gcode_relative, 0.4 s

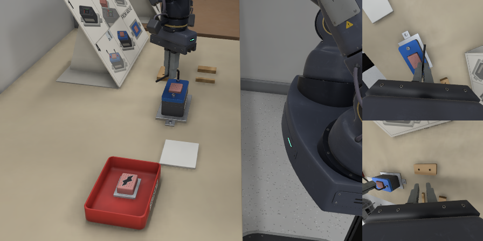R 488 -300 77, 0 42 -91, 0 -91 -42, 18. L 480 -100 97, 2 2 -100, 86 -51 1, 4. Base. Camera 376 770 521, 6 -84 -54, -99 -12 6

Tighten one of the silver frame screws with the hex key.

T2 G91 G1 X6.9 Y-4.4 Z0.0 A0.0 B0.3 C-13.8 S0.0
